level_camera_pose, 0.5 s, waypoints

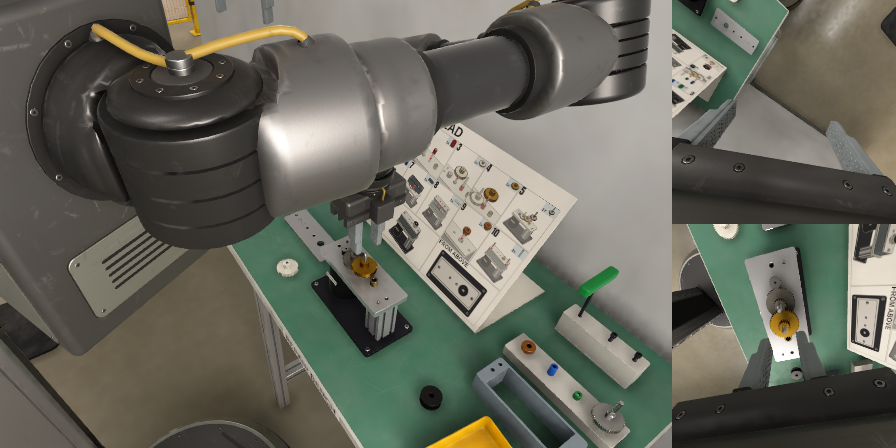R 49 542 542, 0 100 0, 84 0 54, 30. L -179 298 928, 0 100 0, -83 0 55, 110. Base. Camera 1554, 0 68 73, 100 0 0
R512635386500600500584500554030 L455575482500600500417500555110 B500500500

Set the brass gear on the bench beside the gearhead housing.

R512648386500600500585500553030 L456575482
